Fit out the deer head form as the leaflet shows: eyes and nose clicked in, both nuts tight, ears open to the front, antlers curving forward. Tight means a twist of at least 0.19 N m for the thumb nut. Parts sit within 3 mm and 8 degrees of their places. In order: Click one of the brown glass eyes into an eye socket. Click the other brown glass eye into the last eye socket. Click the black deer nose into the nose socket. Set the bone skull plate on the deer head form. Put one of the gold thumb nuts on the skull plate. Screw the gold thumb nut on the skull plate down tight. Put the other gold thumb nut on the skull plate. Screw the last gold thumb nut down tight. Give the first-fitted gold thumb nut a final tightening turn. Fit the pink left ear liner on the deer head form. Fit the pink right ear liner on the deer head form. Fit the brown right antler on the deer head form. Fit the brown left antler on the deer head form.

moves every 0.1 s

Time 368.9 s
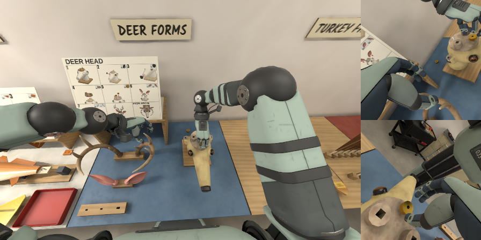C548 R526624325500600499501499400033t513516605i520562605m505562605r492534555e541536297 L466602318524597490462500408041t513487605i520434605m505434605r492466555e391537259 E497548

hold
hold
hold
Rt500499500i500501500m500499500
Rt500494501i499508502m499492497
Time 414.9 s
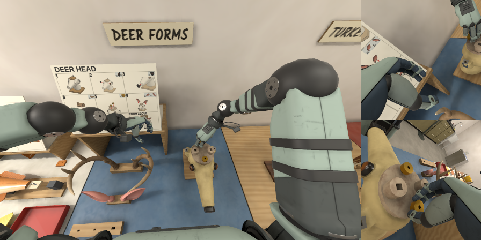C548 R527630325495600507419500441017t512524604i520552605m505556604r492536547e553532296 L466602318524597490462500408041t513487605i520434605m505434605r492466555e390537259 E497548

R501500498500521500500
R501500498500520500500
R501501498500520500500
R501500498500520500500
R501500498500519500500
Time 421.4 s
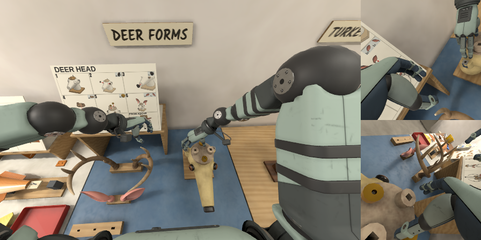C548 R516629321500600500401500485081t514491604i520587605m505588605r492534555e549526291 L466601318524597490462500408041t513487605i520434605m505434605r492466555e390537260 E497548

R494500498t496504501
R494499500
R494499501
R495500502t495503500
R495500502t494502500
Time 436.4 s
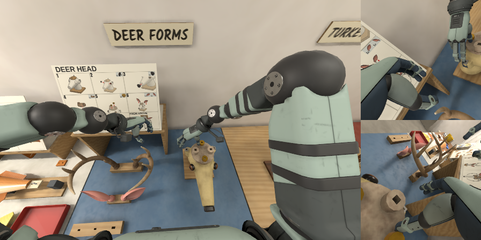C548 R511630326500600500401500485077t516498606i520587605m505588605r492534555e548529293 L466601318524597491462500408041t513487605i520434605m505434605r492466555e391537260 E497548

R509501508t490493497
R513499505t493490497
R512498500t498492498
R511499497t502495499
R508500494t504499500
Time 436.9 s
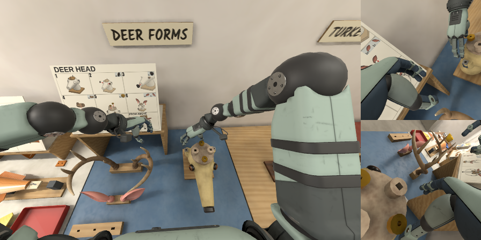C548 R516630327500600500401500485081t506489602i520587605m505588605r492534555e550529293 L466601318524597490462500408041t513487605i520434605m505434605r492466555e390537259 E497548

R506500492t506502501
R504500491t506503502
R502500489t507503502
R500499488t508504502
R496499488t509506503
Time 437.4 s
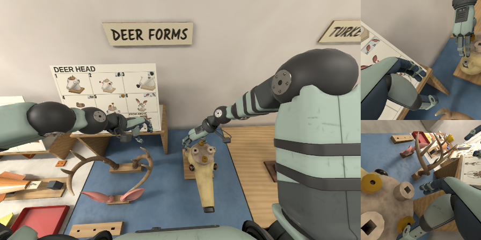C549 R517630323500600500401500485081t510486602i520587605m505588605r492534555e550527291 L466602318524597490462500408041t513487605i520434605m505434605r492466555e390537259 E497548

R493499490t507508503
R491500494t504508503
R491501498t500506502
R491501502t498501500
R493500504t496498499
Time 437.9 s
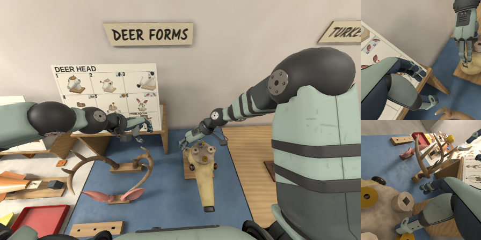C548 R513630322500600500401500485080t518494605i520587605m505588605r492534555e548527291 L466602318524597490462500408041t513487605i520434605m505434605r492466555e390537260 E497548

R495499505t494497499
R496499507t491498499
R498499510t489498499
R502499512t487497499
R507500512t486495498
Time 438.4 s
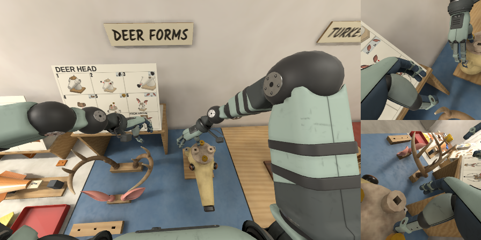C548 R511630325499600500401499485079t520496605i520587605m505588605r492534555e548529294 L466601318524597491462500408041t513487605i520434605m505434605r492466555e391537261 E497548

R511500509t487492497
R514500505t490489496
R513499500t496490496
R511499496t502496499
R508499494t507501501
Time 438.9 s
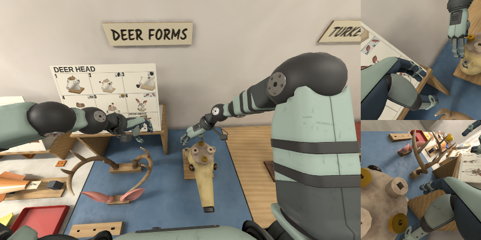C548 R516630327500600500401500485081t505488602i520587605m505588605r492534555e550529293 L466601318524597490462500408041t513487605i520434605m505434605r492466555e390537259 E497548

R505500492t507503502
R503500491t506504502
R502499490t506504502
R499499488t507505503
R496499488t507507503
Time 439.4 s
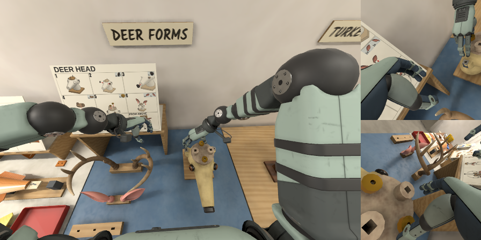C549 R517630323500600500401500485081t510487602i520587605m505588605r492534555e550527291 L466602318524597490462500408041t513487605i520434605m505434605r492466555e390537259 E497548

R492500490t506508503
R490500494t504508503
R490500498t501506502
R491500502t499503501
R493500504t497499500
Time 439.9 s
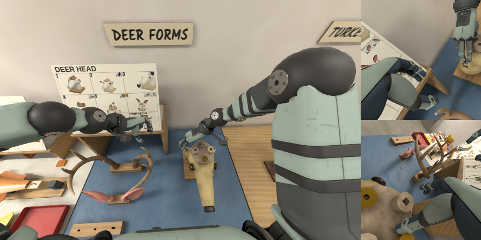C548 R514630321500600500401500485080t517495605i520587605m505588605r492534555e548527292 L466601318524597490462500408041t513487605i520434605m505434605r492466555e390537260 E497548

R495500505t495497499
R497499507t493497499
R499499510t491497499
R502500511t489495498
R506500511t489493497
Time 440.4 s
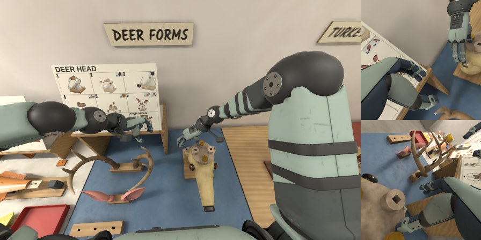C548 R511630326500600500401500485077t516497606i520587605m505588605r492534555e548529294 L466601318524597491462500408041t513487605i520434605m505434605r492466555e391537260 E497548

R510500508t491491497
R513500504t493489496
R514500501t498491497
R514499500t501495498
R511499500t504499500
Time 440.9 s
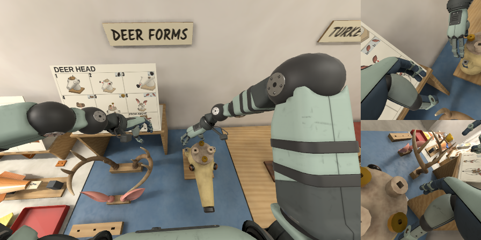C548 R516630328500600500401500485081t507487602i520587605m505588605r492534555e551530294 L466601318524597490462500408041t513487605i520434605m505434605r492466555e390537259 E497548

Rt505503502
Rt505505502
hold
hold
hold
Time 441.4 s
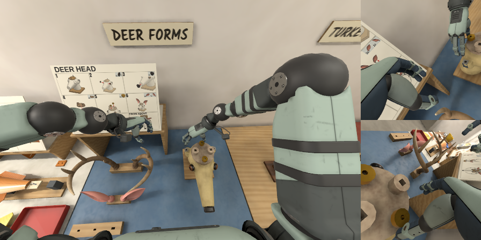C548 R518630328500600500401500485081t513491603i520587605m505588605r492534555e552530294 L466602318524597490462500408041t513487605i520434605m505434605r492466555e390537259 E497548

R502500494
R502500489
R501499488
R499499488t502501501
R497499489
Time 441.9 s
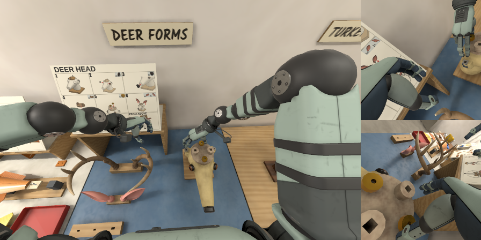C548 R518630324500600500401500485081t511487602i520587605m505588605r492534555e551528292 L466601318524597490462500408041t513487605i520434605m505434605r492466555e390537259 E497548

R496499490t503504502
R494499492t502506502
R493500494t502507502
R493500497t500507502
R492499499
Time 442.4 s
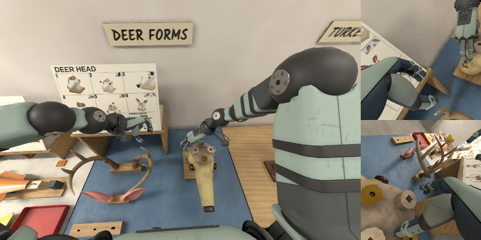C548 R515630321500600500401500485081t516492604i520587605m505588605r492534555e549527291 L466601318524597490462500408041t513487605i520434605m505434605r492466555e390537260 E497548

R492499501t497504501
R493499502t496503500
R494499504t494501500
R495500507
R497500509t492500499
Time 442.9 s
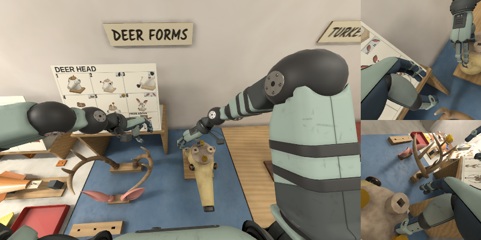C548 R511630323500600500401500485079t518496605i520587605m505588605r492534555e547528292 L466601318524597491462500408041t513487605i520434605m505434605r492466555e390537260 E497548

R500500509t491498498
R503501508t491496497
R505500507
R508500505t496496499
R509499503t499499500
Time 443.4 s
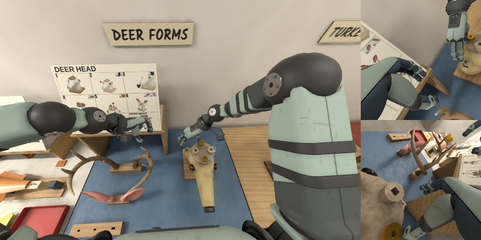C548 R513630327500600500401500485080t507495603i520587605m505588605r492534555e549529293 L466602318524597490462500408041t513487605i520434605m505434605r492466555e390537259 E497548

R509499501t501502501
R509499500t504502501
R509500498t506500501
R508500495t507499500
R507500492t508497500
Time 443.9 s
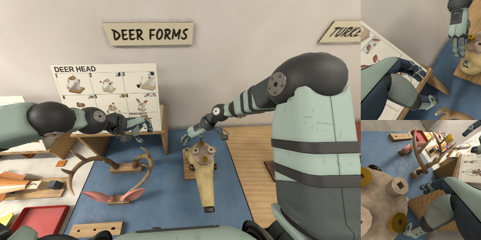C549 R516630327500600500401500484076t506499604i520587605m505588605r492534555e551529293 L466602318524597490462500408041t513487605i520434605m505434605r492466555e390537259 E497548

R507500490t510497500
R506500488t512497501
R503500487t514499501
R499499486t515501501
R496499488t512504501
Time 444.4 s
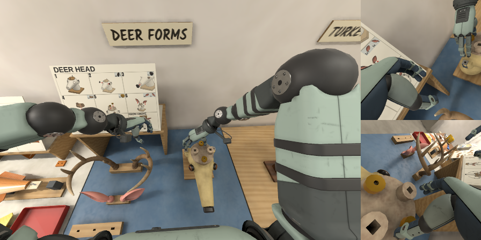C548 R517630323500600500401500484081t518492604i520587605m505588605r492534555e550528292 L466601318524597491462500408041t513487605i520434605m505434605r492466555e389537259 E497548

R493499491
R493500495t497499501
R493500497t493497500
R493499499t493497500
R493499500t495499500
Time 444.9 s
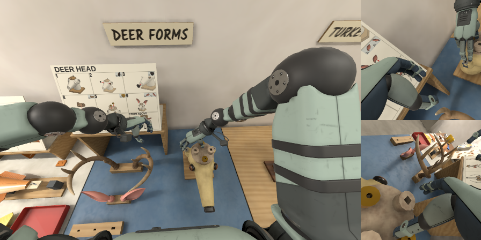C548 R514630321500600500401500485081t517490604i520587605m505588605r492534555e548527291 L466602318524597490462500408041t513487605i520434605m505434605r492466555e390537260 E497548

R493499503t494500500
R494499505
R495499507t492502500
R497499509t489503500
R498500511t487503500
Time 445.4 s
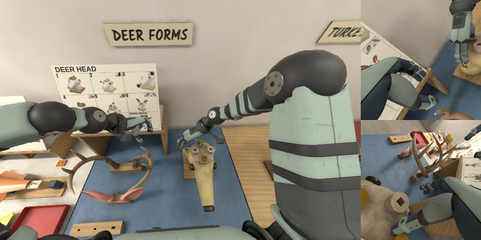C548 R511630324500600499401500486081t523492604i520587605m505588605r492534555e548528293 L466601319524597491462500408041t513487605i520434605m505434605r492466555e390537261 E497548

R501500511t483502500
R504500511t481499499
R508501508t485495497
R510500504t493493497
R510499501t504497500
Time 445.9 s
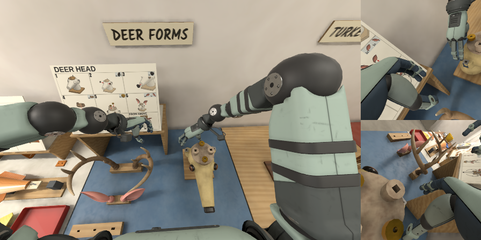C549 R513630327500600500401500485081t503492603i520587605m505588605r492534555e549530293 L466602318524597490462500408041t513487605i520434605m505434605r492466555e390537259 E497548

R509499499t508499501
R510500499t508500501
R511501500t507500501
R508500501t507500501
R504500500
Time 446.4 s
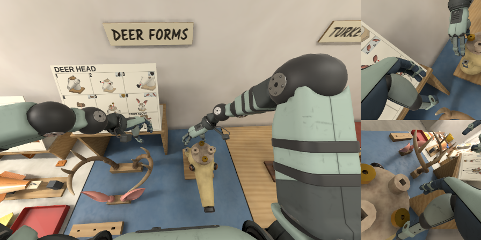C548 R518630328500600500401500485081t513491604i520587605m505588605r492534555e552530294 L466601318524597490462500408041t513487605i520434605m505434605r492466555e390537259 E497548

Rt504500500
Rt500499500
Rt499496499i498503499m498496500
Rt498495498i499499500m498493501
Rt499497499i499496501
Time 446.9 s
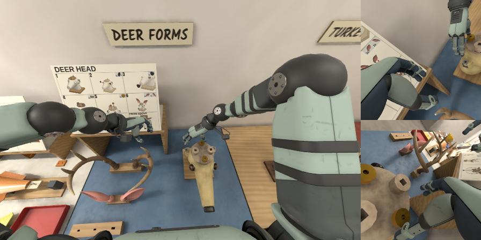C548 R518630328500600500401500485081t513487602i518587605m503583606r492534555e552530294 L466601318524597490462500408041t513487605i520434605m505434605r492466555e390537260 E497548

Rt500501500i500494502m498493500
Rt500502501i500493502m499493500
Ri500495501m501493500
Ri500499500m501494499
Ri500501500m501494500
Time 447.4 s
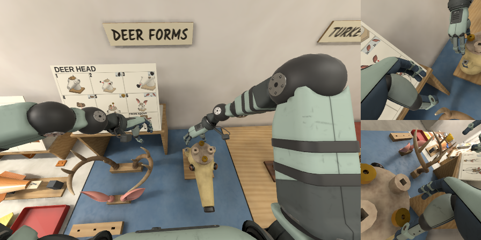C548 R518631328500600500401500485075t513489603i518580607m503573606r492534555e552530294 L466601318524597490462500408041t513487605i520434605m505434605r492466555e390537260 E497548

Rt500501500i500498500m500494499
Ri500498500m500494499
Ri500499500m500494499
Ri500498500m500494499
Ri500497500m501494498
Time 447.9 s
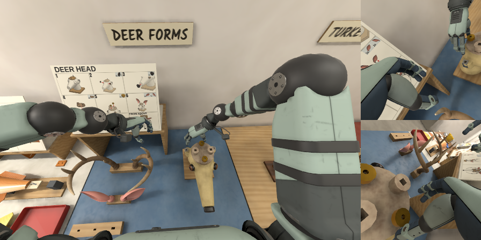C548 R518631328500600500401500485069t513490603i518578607m503564604r492534555e552530294 L466601318524597490462500408041t513487605i520434605m505434605r492466555e390537260 E497548

Ri500495500m501487495
R505499498i500495500m501487495
R509499497i500495499m500488494
R512500497i500495499m500488493
R513500497i500495499m500489493
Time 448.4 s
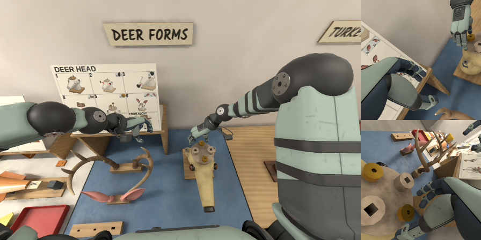C548 R521631328500600500401500485055t513490603i518570606m504545595r492534555e553530294 L466601318524597490462500408041t513487605i520434605m505434605r492466555e390537260 E497548

R513499497i500495499m500490492
R511499497m500491491
R508499498m500491491
R506499498m500492491
Rm500493490
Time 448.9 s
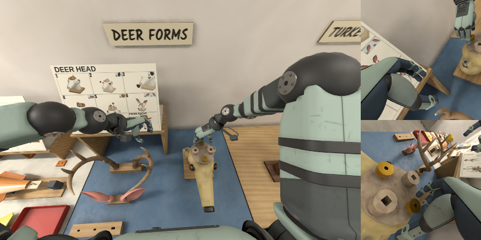C548 R525630327500600500401500485046t513489603i518565605m504531582r492534555e555529293 L466601318524597490462500408041t513487605i520434605m505434605r492466555e390537260 E497548

Rm500494490
Rm500495490
Rm500496490
Rm500498492
Rm500500494
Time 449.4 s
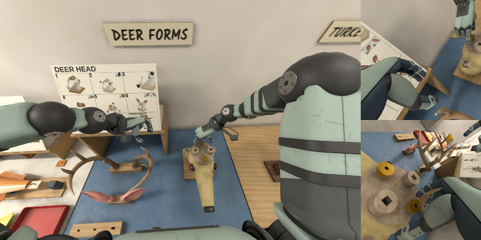C548 R525630327500600500401500485043t513489603i518565605m504525567r492534555e556529293 L466601318524597490462500408041t513487605i520434605m505434605r492466555e390537260 E497548

Ri500493501m500501495
Ri501489499m500502496
Ri500486497m500502496
Ri500486496m500502496
Ri499487495m500502496
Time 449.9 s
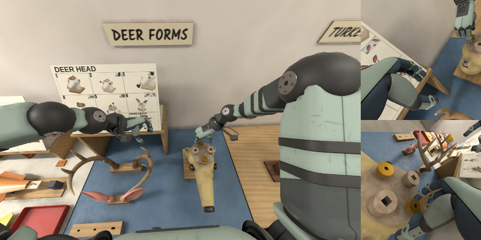C548 R525630327500600500401500485038t513490603i519553604m504528560r492534555e556529293 L466601318524597490462500408041t513487605i520434605m505434605r492466555e390537260 E497548

Ri499487495m500502497
Ri499487494m500503497
Ri499487494m500503497
Rm500503497
Ri498488494m500503497
hold
Ri499488494
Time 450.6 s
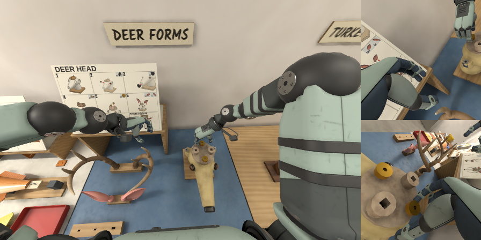C548 R525630327500600500401499485039t513490603i517549602m504533554r492534555e556529293 L466601318524597490462500408041t513487605i520434605m505434605r492466555e391537260 E497548

hold
R505499501
R506499502
R506499502
R507499503
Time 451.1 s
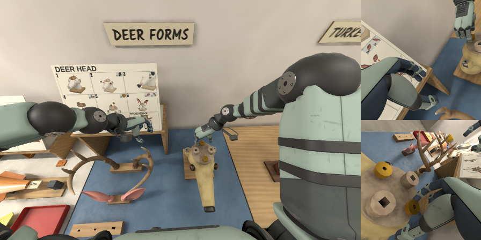C548 R525630327499600500401499485039t513490603i519549602m504534554r492534555e556530294 L466601318524597490462500408041t513487605i520434605m505434605r492466555e391537260 E497548

R507499504
R507499505
hold
hold
hold
R507500503
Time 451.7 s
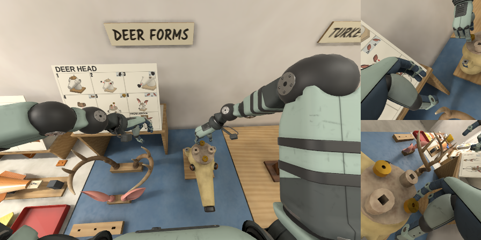C548 R526630328499600500401499484040t513490603i520551603m504534554r492534555e557530294 L466602318524597490462500408041t513487605i520434605m505434605r492466555e391537260 E497548

R507499504
R507499504
R507500504i498487495
R507500504
hold
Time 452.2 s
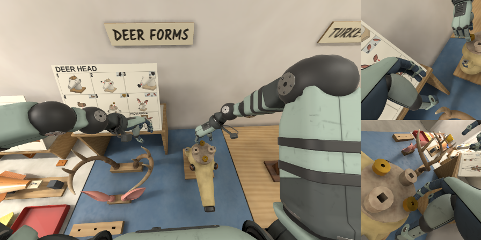C548 R526630329499600500401499484041t513490603i521552603m504534554r492534555e557531295 L466602318524597491462500408041t513487605i520434605m505434605r492466555e391537260 E497548

hold
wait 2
R507500503
R507500504
R508500504
hold
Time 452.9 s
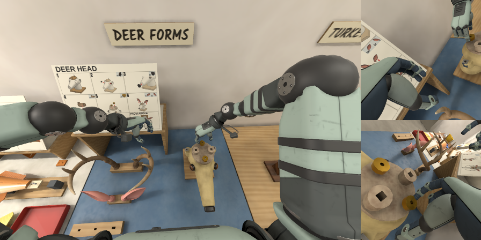C548 R526630330499600500401499484041t513490603i521553604m504534554r492534555e558531295 L466602318524597490462500408041t513487605i520434605m505434605r492466555e391537260 E497548

hold
Ri497488495
hold
Ri497487495
R507501503
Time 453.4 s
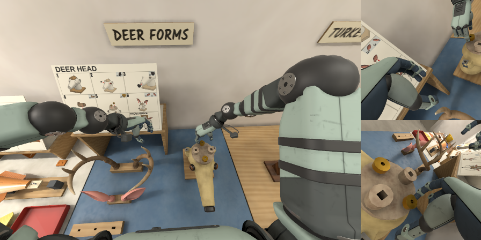C548 R526630330499600500401499484042t513490603i521555604m504534554r492534555e558531295 L466601318524597490462500408041t513487605i520434605m505434605r492466555e391537260 E497548

R508501503
R509501504
R510500504
Ri497487495
hold
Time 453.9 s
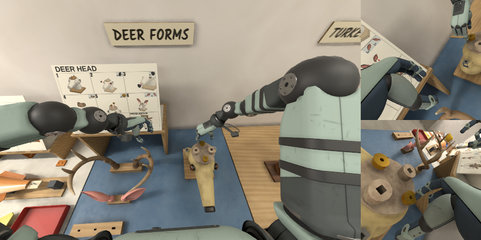C548 R527630331499600500401499485042t513490603i520555604m504534554r492534555e559531294 L466602318524597490462500408041t513487605i520434605m505434605r492466555e391537260 E497548

hold
Ri499488496
hold
R507501499
R508501499
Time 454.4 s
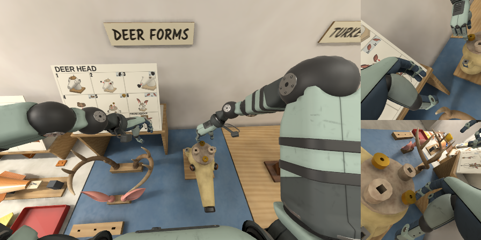C548 R528630331499600500401499485042t513490603i520555604m504534554r492534555e559531294 L466602318524597490462500408041t513487605i520434605m505434605r492466555e391537259 E497548

R509501499
R509501499
hold
hold
Rt507509502i500499499
Rt513518502i500507499
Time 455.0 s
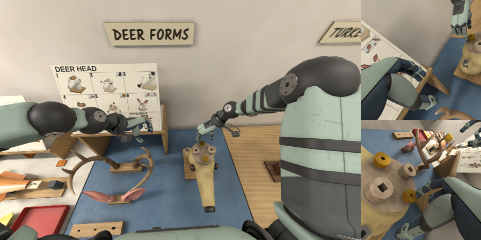C548 R528630331499600500401499485041t516494604i520560604m504534554r492534555e559531295 L466602318524597490462500408041t513487605i520434605m505434605r492466555e391537260 E497548

Ri500507499
Rt507513500i500507499
Rt502506499i501509499
Ri502509499
Ri503506500
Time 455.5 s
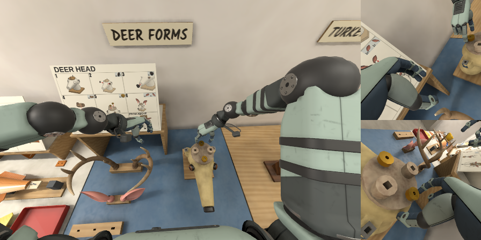C548 R529630331500600500401500485032t525510604i521574603m504534554r492534555e558531295 L466601318524597490462500408041t513487605i520434605m505434605r492466555e390537260 E497548

Ri499498502
Ri497494502
Ri496493502
hold
hold
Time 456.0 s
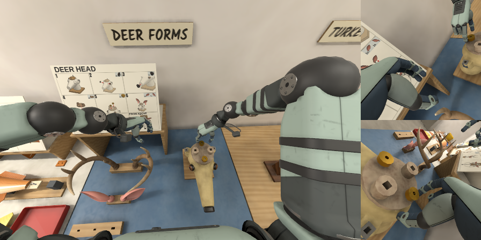C548 R529630331500600500401500485029t526509604i518568605m504534554r492534555e558531295 L466601318524597490462500408041t513487605i520434605m505434605r492466555e390537260 E497548

R499499497
R496499496
R494499495
R494500494
R494500494
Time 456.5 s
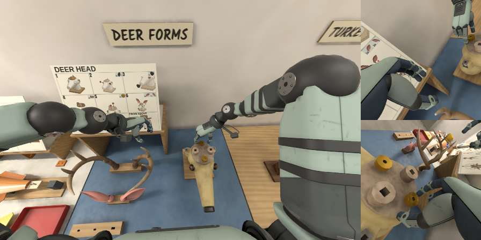C548 R526630329500600500401500485029t525510604i518568605m504534554r492534555e557531294 L466601318524597490462500408041t513487605i520434605m505434605r492466555e390537260 E497548

R495500495
R497499496
hold
hold
hold
Rt499513501
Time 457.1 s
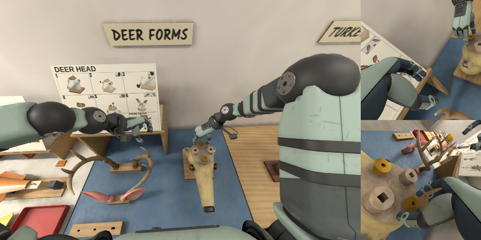C548 R525630329500600500401500485029t525510604i518568605m504534554r492534555e556530294 L466601318524597490462500408041t513487605i520434605m505434605r492466555e390537260 E497548

Rt498520500
Rt499525497
Rt500526494
Rt500529490
Rt498529489
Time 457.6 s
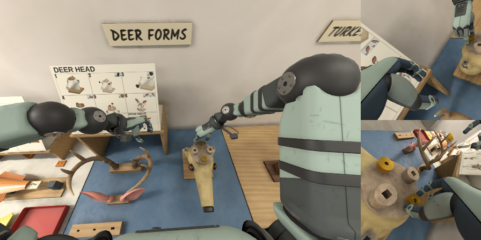C548 R526631329500600500401500485009t524529604i518568605m504534554r492534555e555530294 L465601318524597490462500408041t513487605i520434605m505434605r492466555e389537259 E497548

Rt499528488
Rt501527487
Rt501527487
Rt501527487
hold
hold
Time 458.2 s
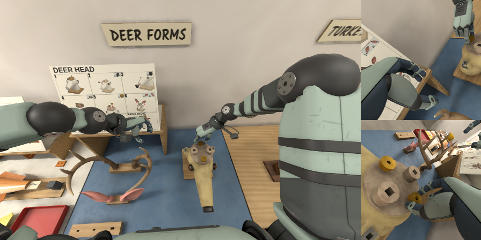C548 R526631329501600500401501485005t524533604i518568605m504534554r492534555e554530294 L465601318523597490462500408041t513487605i520434605m505434605r492466555e388537259 E497548

R488498497
R487498495
R486497494
R485497494
R485498493t500528486
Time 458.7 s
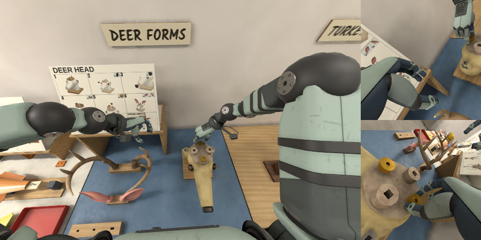C549 R525630328501600500401501485009t523529605i518568605m504534554r492534555e553529293 L465601318523597490462500408041t513487605i520434605m505434605r492466555e388537259 E497548

R485498493
hold
R486498495
hold
hold
R486499494
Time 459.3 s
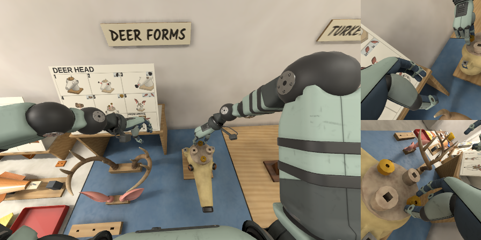C548 R524630327501600500401501485011t521527606i518568605m504534554r492534555e552529293 L465601318523597490462500408041t513487605i520434605m505434605r492466555e388537259 E497548

R485499493
R485499493
R484498493
R484498493
R484499493
